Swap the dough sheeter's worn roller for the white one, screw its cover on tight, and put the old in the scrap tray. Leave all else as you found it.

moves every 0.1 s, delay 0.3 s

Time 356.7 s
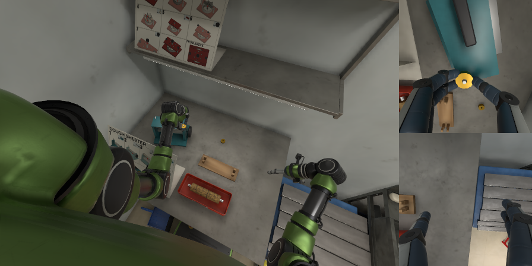C557 R612699314507598516596497472126t500425646i512574647m488574647e571653232 L481701392500600501554499584021t500519645i512481646m488481646e463651292 E526557

L499498498500524500500
L499498498500525500500
L499499499500524500500
L499499499500524500500
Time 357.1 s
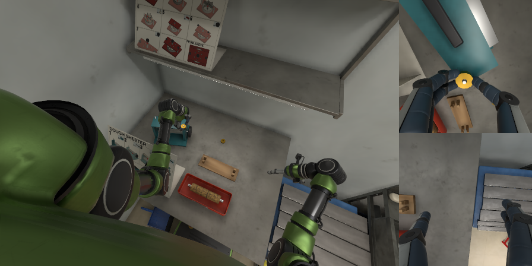C557 R612699314507598516596497472126t500425646i512574647m488574647e571653232 L481701392500600501575499566021t500519645i512481646m488481646e462650295 E526557

L499498499500524500500
L499498499500525499500
L499498499500524499500
L499498499500524500500
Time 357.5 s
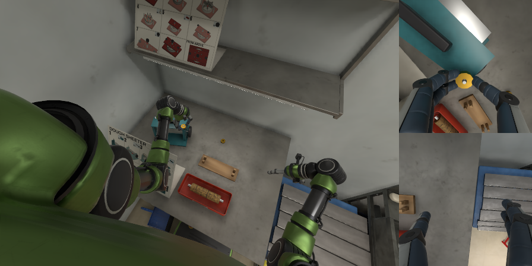C557 R612699314507598516596497472126t500425646i512574647m488574647e571653232 L481701392500600501589499545021t500519645i512481646m488481646e462649298 E526557

L499498499500524500500
L499498499500524500500
L499498499500524500500
L499499499500524500500
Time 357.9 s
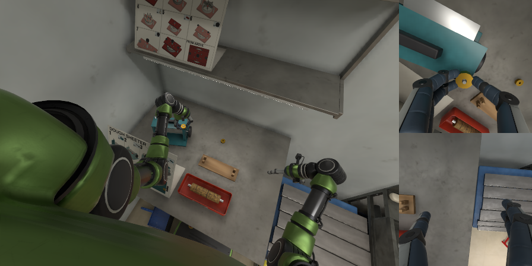C557 R612699314507598516596497472126t500425646i512574647m488574647e571653232 L481701392501600500599499515021t500519645i512481646m488481646e461647304 E526557

L499499499500524500500
L499499499500524500500
L499499499500524500500
L499499499500524500500
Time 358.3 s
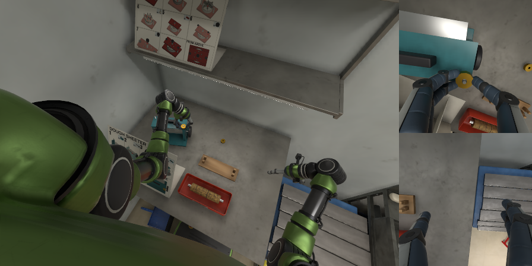C557 R612699314507598516596497472126t500425646i512574647m488574647e571653232 L481701392501600500599499490021t500519645i512481646m488481646e461645307 E526557

L499498499500524500500
L499498499500521500500
L499498499500517500500
L499498499500511500500
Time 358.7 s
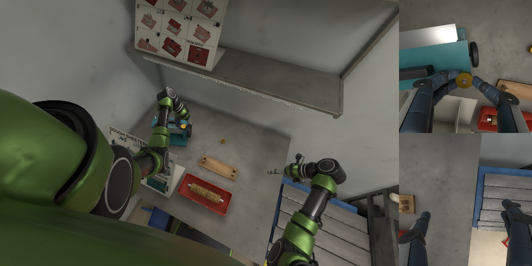C557 R612699314507598516596497472126t500425646i512574647m488574647e571653232 L481701392501600500591499459021t500519645i512481646m488481646e462642313 E526557

hold
hold
hold
Lt500487495i500510497m500509497
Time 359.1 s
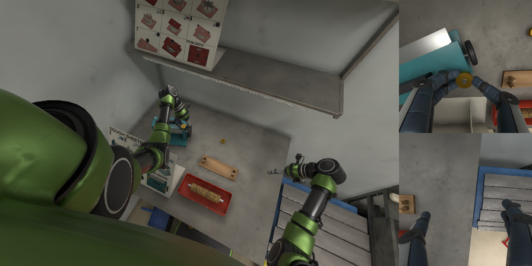C557 R612699314508598516596497472126t500425646i512574647m488574647e571653232 L481701392502600500582499443021t500519645i512481646m488481646e462641315 E526557

Lt500496499i500503499m500503499
Lt500501500i500499500m500499500
Lt500502500i500498500m500498500
Lt500503500i500497500m500497500
Lt500503500i500496500m500496500
Lt500508500i500492500m500493500
Li500494500
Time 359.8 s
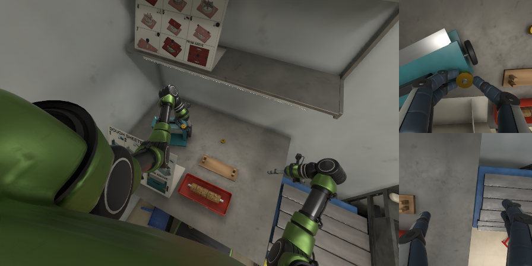C557 R612699314508598516596497472126t500425646i512574647m488574647e571653232 L481701392501600500582499442025t500522645i512480646m488479646e462641316 E526557

Lt500505500
Li500498500
L500500499500499500500
L500499499500492500500m500499500
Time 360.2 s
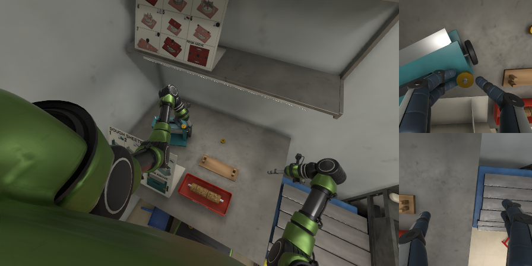C557 R612699314508598516596497472126t500425646i512574647m488574647e571653232 L481701392501600500582499442040t500529645i512472646m488473646e463641316 E526557

L500499500500484500500
L499499499500474500500
L499500499500467500500
L500499498500463500500
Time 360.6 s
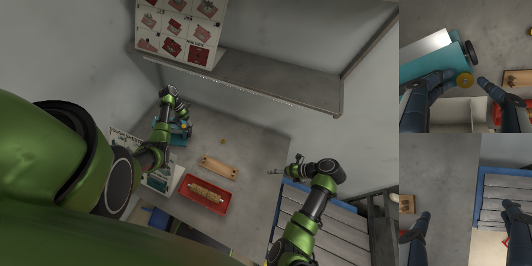C557 R612699314508598516596497472126t500425646i512574647m488574647e571653232 L481701392501600500586499449042t500530645i512471646m488471646e462641315 E526557

L500499499500462500500
L500499499501461500500
L500499499501461500500
L500499498501461500500
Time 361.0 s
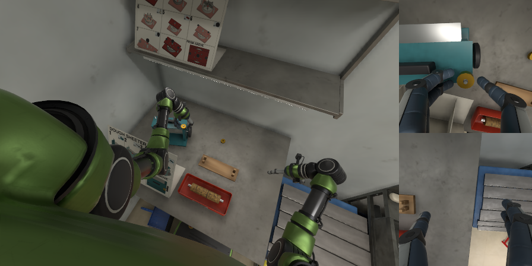C557 R612699314508598516596497472126t500425646i512574647m488574647e571653232 L481701392501600500599499487042t500530645i512471646m488471646e461645308 E526557

L500499499500462500500
L500499499500462500500
L500499499500461500500
L500499498501461500500
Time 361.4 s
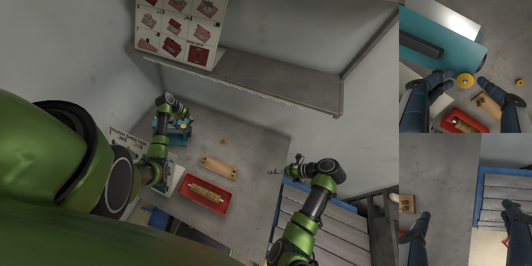C557 R612699314508598516596497472126t500425646i512574647m488574647e571653232 L481701392501600500595499532042t500530645i512471646m488471646e461648300 E526557

L500499499501461500500
L500500498501462500500
L500499499501463500500
L500500499500467500500
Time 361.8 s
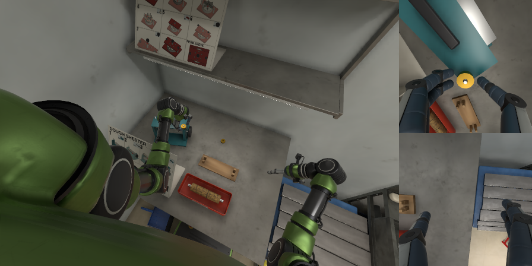C557 R612699314508598516596497472126t500425646i512574647m488574647e571653232 L481701392501600500570499571042t500530645i512471646m488471646e462651294 E526557

L500499501501474500500
L500499500500484500500
hold
hold
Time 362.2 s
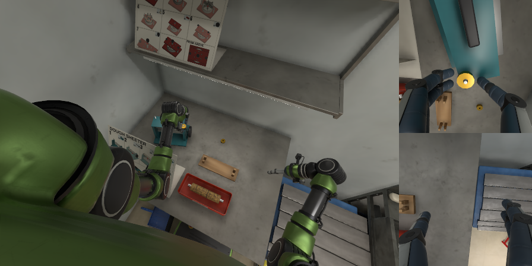C557 R612699314508598516596497472126t500425646i512574647m488574647e571653233 L481701392501600501537499593042t500530645i512471646m488471646e463651291 E526557

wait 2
Lt500495500i500504500m500504500
hold
Lt500495500i500504500m500504500
Lt500495500i500504500m500504500
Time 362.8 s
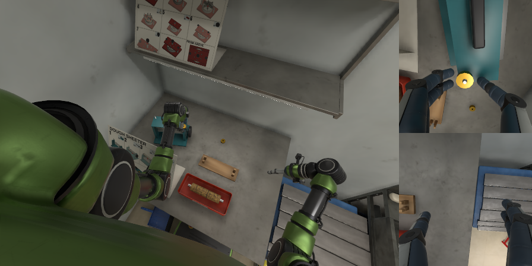C557 R612699314508598516596497472126t500425646i512574647m488574647e571653232 L481701392501600501531499595042t500530645i512471646m488471646e464652290 E526557

Lt500495500i500504500m500504500
Lt500495500i500504500m500504500
Lt500501500i500504500m500504500
Lt500501500i500504501m500504501
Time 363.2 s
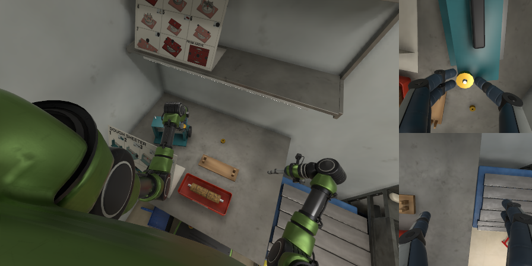C557 R612699314508598516596497472126t500425646i512574647m488574647e571653232 L481701392501600501531499595030t500523645i512476646m488476646e464652290 E526557

Li500499500m500504500
Li500499500m500501500
Lt500485495i500511496m500509496
Lt500475489i500520493m500518493
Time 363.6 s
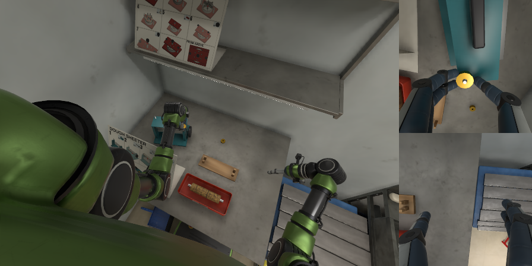C557 R612699314508598516596497472126t500425646i512574647m488574647e571653232 L481701392501600501531499595026t500523646i512480647m488480647e464652290 E526557

L500499499500502500500t500481492i500514495m500514495
L500499499501506500500t500481492i500515495m500515495
L500499499501512500500t500478490i500519493m500517493
L500499499501517500500t500476489i500520492m500519492
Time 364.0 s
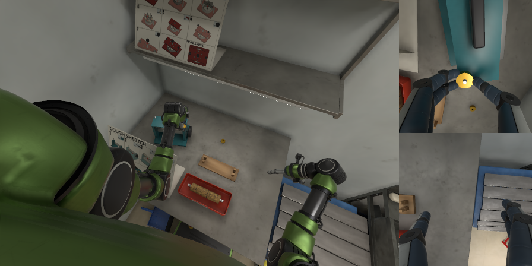C557 R612699314507598516596497472126t500425646i512574647m488574647e571653232 L481701392500600501532499595021t500520644i512481646m488482646e463652290 E526557

L500499499500521500500
L500499499500523500500m500518493
L500499499500523500500
L500499499500523500500
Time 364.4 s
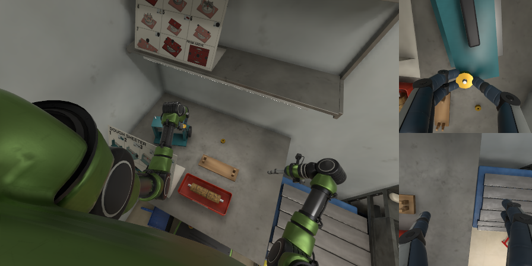C557 R612699314508598516596497472126t500425646i512574647m488574647e571653232 L481701392500600501545499589021t500520644i512481646m488482646e463651291 E526557

L500499499500523500500
L500499499500523499500
L500499499500523499500
L499499499500523499500
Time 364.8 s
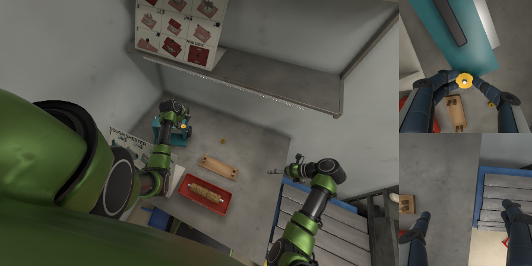C557 R612699314508598516596497472126t500425646i512574647m488574647e571653232 L481701392500600501567500574021t500520644i512481646m488482646e463651293 E526557

L499498499501523500500
L499498499501523500500
L499498499500523500500t500473487i500523490m500521491
L499498499500523500500t500470485i500526489m500523490
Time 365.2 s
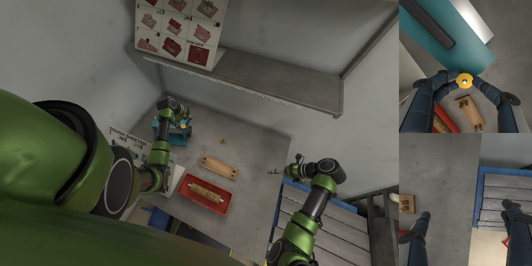C557 R612699314508598516596497472126t500425646i512574647m488574647e571653232 L481701392501600500585499553021t500520644i512481646m488482646e462650296 E526557

L499498499500522500500t500473487i500523490m500521491
L499498499500519500500t500470485i500525489m500523490
L499498499500513499500t500467482i500528487m500526488
L499498499500507499500
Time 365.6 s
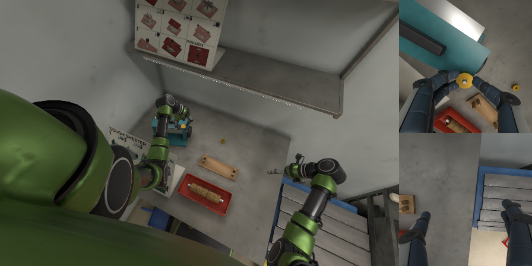C557 R612699314507598516596497472126t500425646i512574647m488574647e571653232 L481701392500600501597499526021t500520644i512481646m488483646e461648301 E526557

hold
hold
L499498499500500500500
hold
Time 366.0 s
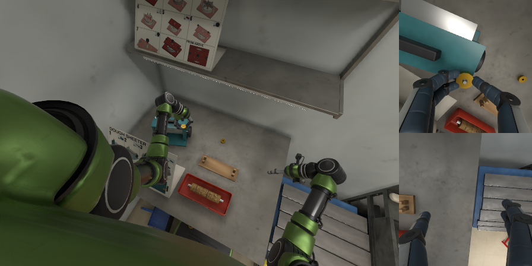C557 R612699314507598516596497472126t500425646i512574647m488574647e571653232 L481701392501600501599499514020t500520644i512482646m488483645e461647303 E526557

L499498499500501500500
L500498499500504500500
L500498499500508500500
L500498499500513500500
L499498499500517500500t500472486i500524489m500521491
L499498499500520500500t500474487i500523490m500520492
